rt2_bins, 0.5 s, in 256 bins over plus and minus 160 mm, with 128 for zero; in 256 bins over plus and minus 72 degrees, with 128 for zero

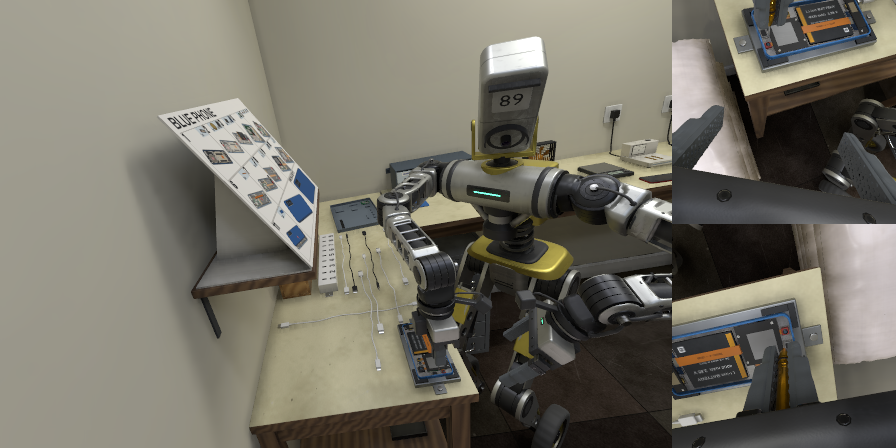R 493 111 59, 0 0 -100, 59 81 0, 9. L 409 213 67, 25 -56 -79, -92 -40 0, 107. Base. Camera 899 425 612, -51 -75 -41, -77 62 -17

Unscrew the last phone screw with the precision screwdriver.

0 128 128 125 128 128 128 255 128 128 128 128 128 128 6 128 128 128
